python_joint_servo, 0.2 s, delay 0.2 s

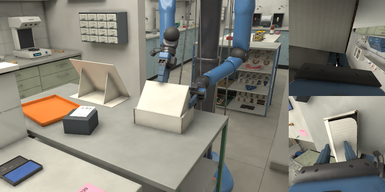R joints -27 10 111 -12 -96 -68, 534 -37 192, 47 0 -88, -88 -1 -47, 44. L joints -26 -10 87 -95 -26 100, 548 96 103, 99 0 -16, 0 100 0, 10. Torso joints 843. Base. Camera 1535 413 526, -82 -45 -35, -47 88 -2
right.servo_j([-0.469, 0.182, 1.932, -0.210, -1.670, -1.180])
right.gripper.move(0.044)
left.servo_j([-0.453, -0.175, 1.526, -1.662, -0.450, 1.747])
left.gripper.move(0.010)
torso.move(0.843)
base.move(0.000, 0.000, 0.000)

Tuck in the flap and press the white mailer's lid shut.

right.servo_j([-0.468, 0.179, 1.926, -0.213, -1.662, -1.177])
left.servo_j([-0.488, -0.219, 1.584, -1.596, -0.492, 1.688])
left.gripper.move(0.017)
